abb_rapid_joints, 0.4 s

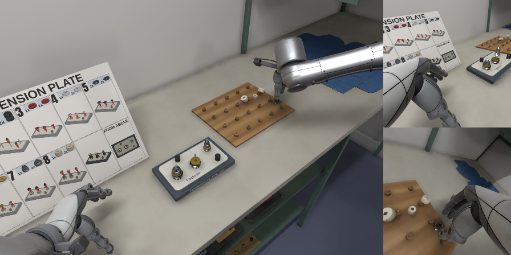R joints 45 90 -63 116 49 -83 116, 559 -564 54, 0 0 -100, 38 -93 0, 30, tips 15 28 134, 25 74 136, 7 74 135, -10 43 71. L joints 62 75 -72 117 -106 26 -134, 532 126 78, -6 -45 -89, -91 40 -14, 104, tips 9 10 133, 25 -112 135, 6 -113 135, -11 -113 131. Torso joints 681. Base. Camera 189 160 601, 56 -47 -68, -67 -74 -4
T_ROB_R: MoveAbsJ [44.8,89.6,-63.3,116.3,48.7,-83.1,115.7], vmax, fine, tool0;
T_ROB_R: g_MoveTo 30.5;
T_ROB_R: Set_thumb [14.8,27.6,134.5];
T_ROB_R: Set_index [25.3,74.4,135.6];
T_ROB_R: Set_middle [7.1,74.2,135.3];
T_ROB_R: Set_ring [-10.4,43.3,71.0];
T_ROB_L: MoveAbsJ [62.1,74.7,-71.7,117.0,-106.2,26.1,-133.8], vmax, fine, tool0;
T_ROB_L: g_MoveTo 103.7;
T_ROB_L: Set_thumb [8.8,9.9,133.1];
T_ROB_L: Set_index [24.9,-112.5,134.8];
T_ROB_L: Set_middle [6.5,-112.6,135.3];
T_ROB_L: Set_ring [-11.4,-113.3,131.3];
Set_torso [680.9];
Set_base [0.0,0.0,0.0];

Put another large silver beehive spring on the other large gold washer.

T_ROB_R: MoveAbsJ [43.3,88.2,-64.0,115.6,46.8,-82.3,116.8], vmax, fine, tool0;
T_ROB_R: g_MoveTo 30.9;
T_ROB_R: Set_thumb [14.3,27.3,134.7];
T_ROB_R: Set_ring [-10.4,43.7,70.4];
